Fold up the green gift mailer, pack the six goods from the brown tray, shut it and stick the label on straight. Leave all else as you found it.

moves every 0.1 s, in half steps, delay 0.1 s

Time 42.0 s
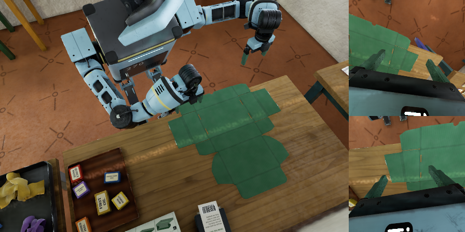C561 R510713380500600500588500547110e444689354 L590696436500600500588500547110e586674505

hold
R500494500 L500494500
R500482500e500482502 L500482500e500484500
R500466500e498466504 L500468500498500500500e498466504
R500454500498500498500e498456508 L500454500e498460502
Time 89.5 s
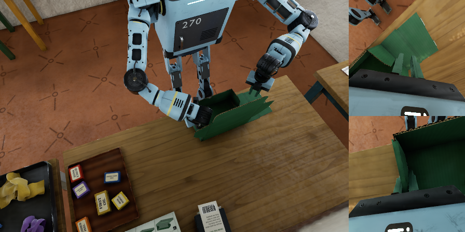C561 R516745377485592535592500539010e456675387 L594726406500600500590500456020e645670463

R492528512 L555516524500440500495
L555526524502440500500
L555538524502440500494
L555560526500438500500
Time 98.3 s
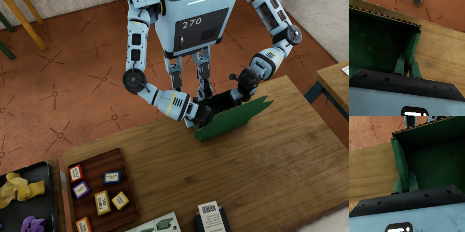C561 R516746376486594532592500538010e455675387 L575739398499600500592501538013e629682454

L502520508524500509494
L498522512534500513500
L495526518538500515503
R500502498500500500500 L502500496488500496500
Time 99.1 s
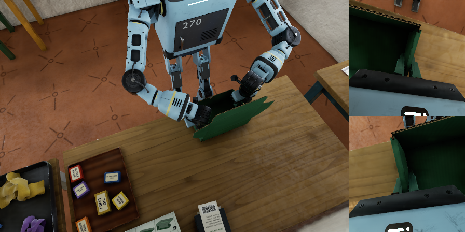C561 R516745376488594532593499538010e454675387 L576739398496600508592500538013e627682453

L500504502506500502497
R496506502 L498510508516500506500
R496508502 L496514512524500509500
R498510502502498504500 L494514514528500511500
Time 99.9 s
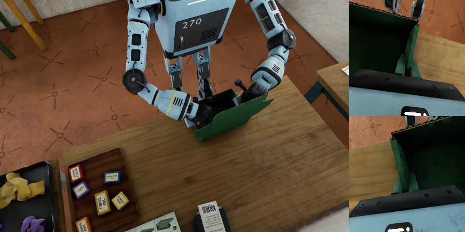C561 R516746376486594531592501539010e454675387 L575742401485593535592500539010e621683449

L496518510510502504500
hold
hold
hold
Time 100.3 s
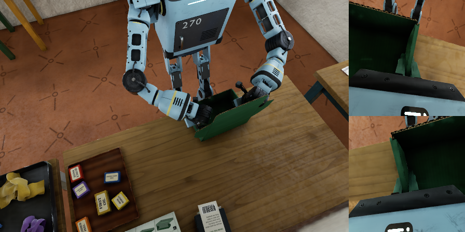C561 R516746376486594531592501539010e455675387 L574743402483590540592500539010e619683447

hold
hold
hold
L500520506
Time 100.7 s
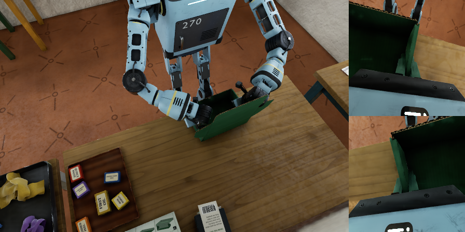C561 R516746376486594531592501539009e455675387 L574743402483590540592500539009e619684448

L500530506
L500536506
L500542506
R498512502 L500546508
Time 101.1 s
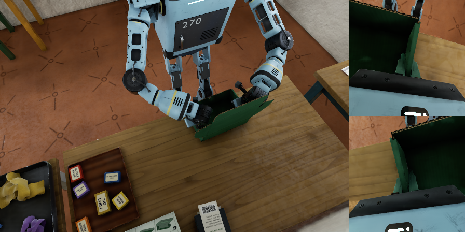C561 R516746376486594531592501539009e455675387 L574744402484591538592500538010e618684448

L498546510
L498542512
L498540514516500506500
L498532514
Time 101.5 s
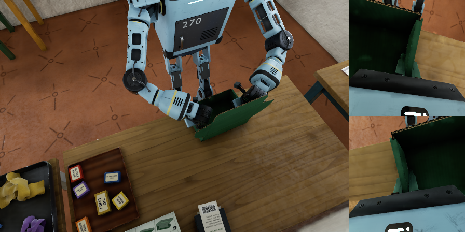C561 R516746376486594531592501539009e455675387 L575746401486593534592500538010e619684449

L496524514
hold
hold
R492514508514500506514 L496520514518500505515
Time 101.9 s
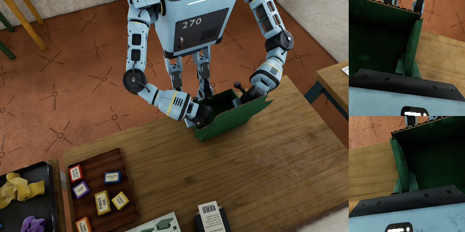C561 R516746376486594531592501539010e455675387 L575746401486593534592500538010e619685449

R488510514518502507512 L496512512516500506511
R490482510500502502500 L496494510508500504500
R492446504478500493507 L498476508498500498500
R498410500461500483500 L498456504488500492500e524478505
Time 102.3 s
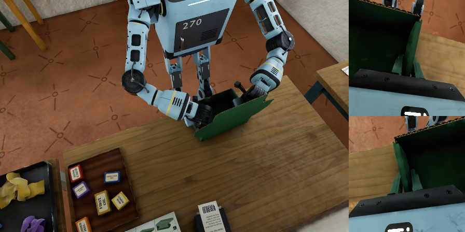C561 R515743377486594530592501539022e453675387 L575744402486593534592500538021e620685449

R496400506453502481500 L500448498480500491500
R485416532462500485500 L500452500476500491504
R470442571482500493500 L500452502474500491500
R459460597496500496500e448484514 L500446504474500489505
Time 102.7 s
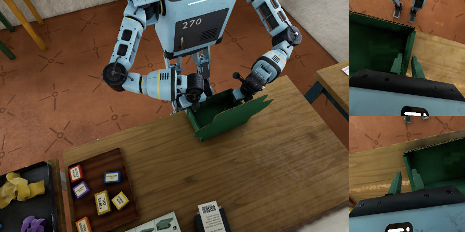C561 R512722382498600500592502539028e438666387 L575733401493598517592500538025e626680451

R453472609500500500500e456488513 L500442506474500489500
R463482587502500502505 L500454506482500493500
R483494541 L500482504
R496502510504500502497 L500500500500500500500
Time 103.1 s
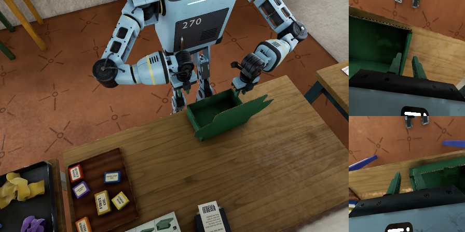C561 R504716401499600499592501539033e429663390 L575721403500600500592500538030e632676453

R500504500502500500500
L500504500500500500500
hold
hold
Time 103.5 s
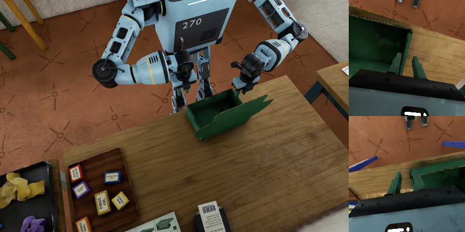C561 R504716401499600499592501538030e428663390 L575722402500600500592500539030e632676453

hold
hold
hold
L498502502
L498502504
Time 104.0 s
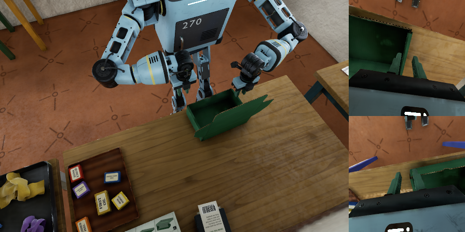C561 R504716401499600500592501538030e428663390 L575722402500600500592500539030e632676453

hold
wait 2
B500499501
B501496504
R500502500 B502492508
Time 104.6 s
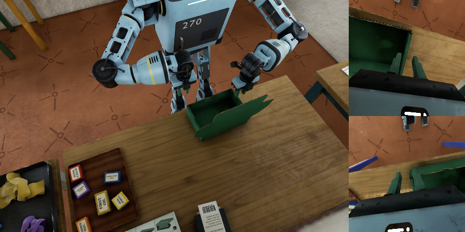C561 R504716401499600500592501539030e428663390 L575722403500600500592500539030e632676453

B503487512
B503483516
B504479520
L500500500 B505475524
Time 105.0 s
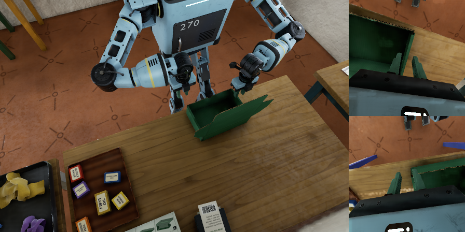C561 R503717398499600500591501542030e427663384 L573722402500600501591500542030e629676454

B506472527
B507470530
B508468532
B508466534
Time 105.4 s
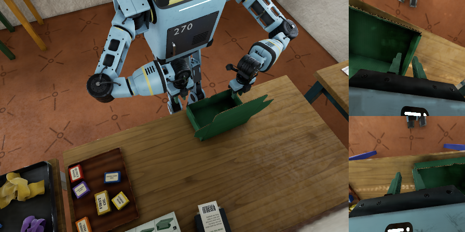C561 R500717390499600499587501549030e426663370 L570722400500600500587500549030e621676457

B508464535
B508463536
B508463537
B508464536
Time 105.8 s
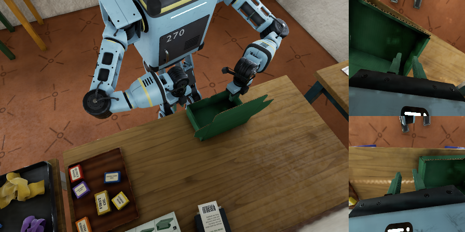C561 R498717380499600499581501558030e426663351 L566722397500600500581500558030e611676459

B508464535
B508465534
B507467533
B507469531
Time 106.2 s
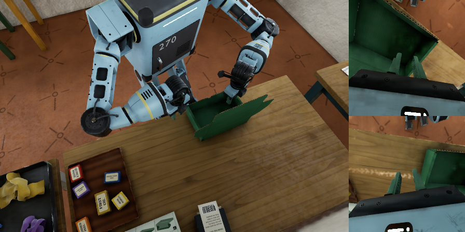C561 R496717369499600499575501567030e429663333 L563722393500600500575500567030e600676460

B506472528
B505475524
B505478521
B504482517
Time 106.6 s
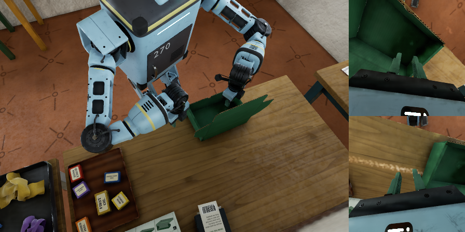C561 R496717360499600499568501573030e432663319 L560722390500600501568500573030e592676460

B503486514
B502491510
B501495505
hold
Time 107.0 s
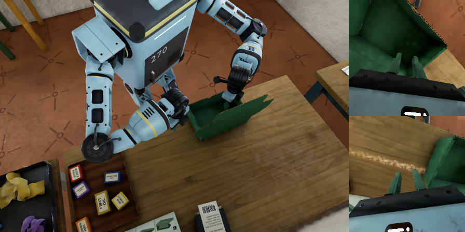C561 R496717355499600499565501576030e434663311 L559722388500600501565500576030e588676459

hold
hold
hold
hold
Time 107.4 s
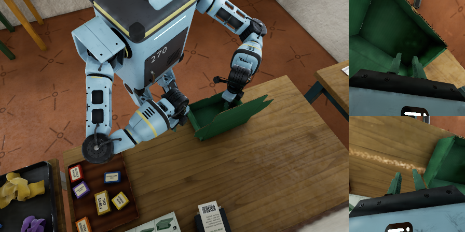C561 R497717355499600499565501576030e434663311 L559722389500600501565500576030e587676459

R461504465500504500505 L514468504500516500504
R420508432500510500509 L530438507500534500500
R404508419500512500500 L540444509500546500500
R404508419500512500505 L544470513500552500500
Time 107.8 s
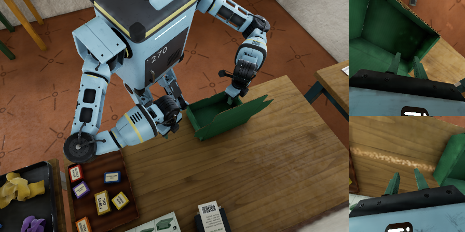C561 R486718346499600499569501573039e421661311 L564713389500600500577500564034e590672460

R408508419500512500500 L552480512500554500500
R410508421500512500505 L552480510500554500500
R408510425500512500500 L550482511500554500500
R400508431500512500505 L550484513500554500504
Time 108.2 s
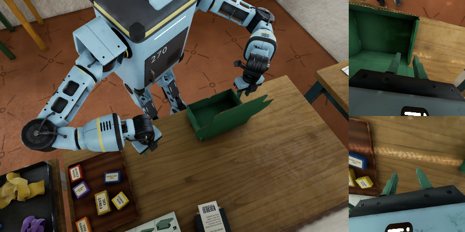C561 R465719328500600500575501566049e393650317 L575709392500600500596500528034e593666465

R390508449500510500500 L550482511500554500500
R383510469500512500505 L550482511500554500500
R379510482500512500500e428442574 L550480513500554500500
R380510486500512500505 L550480513500554500500
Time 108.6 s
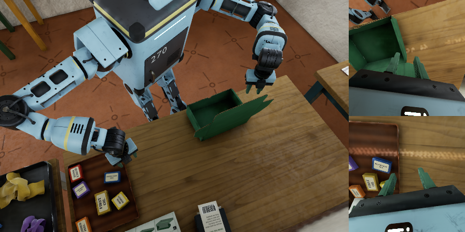C561 R440722318500600500580500559059e374637331 L586705394500600500599500486038e596661469

R382510487500512500500 L550482511500554500500
R378510488500512502505 L550484511500556500500
R380508488500512500500 L548482511500556498500
R378508488500512500505e474466561 L548482511500554498504e506476512
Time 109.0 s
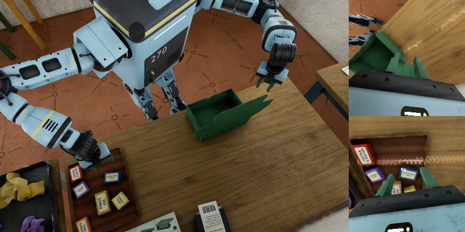C561 R414724315500600500585500552069e362624347 L597701397499600500585501447038e597657473

R376508488500512500500e478476555 L550482511500554500500e506476512
R380512488500512500504e485482542 L550482511498554500500
R392532487500510502500e493498520 L550482511500556500500
R412548491500508502500 L546482511500552500500
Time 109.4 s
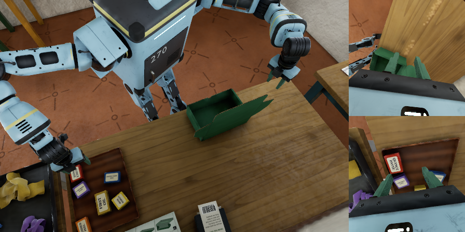C561 R387727313500600500590500544078e357618359 L608697399500600500556500417042e598652475

R450534493 L526490505500532500500
R484510496 L510496502
L502502500500500498503
L500502500
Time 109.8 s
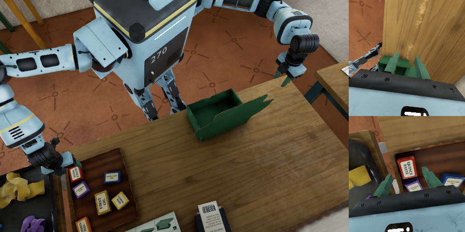C561 R378732311500600500591500542078e357620359 L613695400500600500539500408042e599651476

L498500500500500500495
hold
L500500500
hold
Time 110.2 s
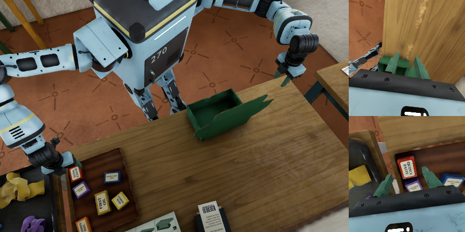C561 R378732311499600500591500542078e357620359 L613695400500600500539500408040e599651476

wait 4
L500498500
hold
hold
hold
R504528496500500498496
